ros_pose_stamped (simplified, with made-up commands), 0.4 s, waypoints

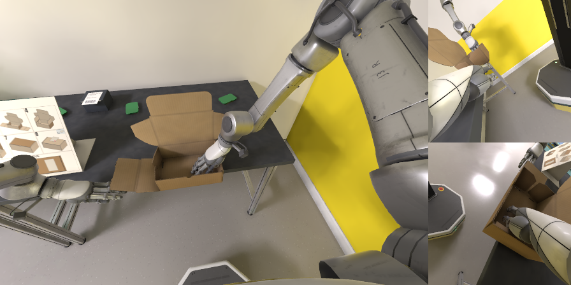R 498 -99 873, -1 -31 -95, 3 95 -31, 41, tips 30 105 101, 29 155 105, 5 169 106, -19 157 105. L 452 381 817, 0 -24 -97, 0 97 -24, 39, tips 30 -105 101, 29 -155 105, 5 -165 110, -19 -156 106. Base. Camera 133 -10 1454, 66 -10 -75, -15 -99 0
right_pose: {position: {x: 0.4976, y: -0.0987, z: 0.8734}, orientation: {x: -0.016, y: -0.987, z: 0.157, w: 0.000}}
right_gripper: {position: 0.0410}
right_thumb: {thumb_x: 0.0304, thumb_y: 0.1046, thumb_z: 0.1012}
right_index: {index_x: 0.0287, index_y: 0.1547, index_z: 0.1049}
right_middle: {middle_x: 0.0047, middle_y: 0.1688, middle_z: 0.1060}
right_ring: {ring_x: -0.0187, ring_y: 0.1567, ring_z: 0.1050}
left_pose: {position: {x: 0.4517, y: 0.3806, z: 0.8166}, orientation: {x: -0.002, y: 0.993, z: -0.120, w: 0.001}}
left_gripper: {position: 0.0392}
left_thumb: {thumb_x: 0.0305, thumb_y: -0.1047, thumb_z: 0.1010}
left_index: {index_x: 0.0286, index_y: -0.1550, index_z: 0.1047}
left_middle: {middle_x: 0.0051, middle_y: -0.1651, middle_z: 0.1101}
left_ring: {ring_x: -0.0187, ring_y: -0.1561, ring_z: 0.1057}
base: {forward: 0.0000, left: 0.0000, turn_left: 0.000}

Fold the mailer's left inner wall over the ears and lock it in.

right_pose: {position: {x: 0.4972, y: -0.0998, z: 0.8711}, orientation: {x: -0.014, y: -0.985, z: 0.172, w: 0.002}}
right_gripper: {position: 0.0376}
right_thumb: {thumb_x: 0.0302, thumb_y: 0.1036, thumb_z: 0.1022}
right_index: {index_x: 0.0285, index_y: 0.1541, index_z: 0.1055}
right_middle: {middle_x: 0.0045, middle_y: 0.1616, middle_z: 0.1148}
right_ring: {ring_x: -0.0193, ring_y: 0.1557, ring_z: 0.1057}
left_pose: {position: {x: 0.4522, y: 0.3703, z: 0.8832}, orientation: {x: -0.001, y: 0.991, z: -0.133, w: 0.001}}
left_gripper: {position: 0.0380}
left_thumb: {thumb_x: 0.0303, thumb_y: -0.1040, thumb_z: 0.1017}
left_index: {index_x: 0.0287, index_y: -0.1546, index_z: 0.1050}
left_middle: {middle_x: 0.0049, middle_y: -0.1649, middle_z: 0.1102}
left_ring: {ring_x: -0.0187, ring_y: -0.1558, ring_z: 0.1056}
base: {forward: -0.0004, left: -0.0001, turn_left: 0.000}
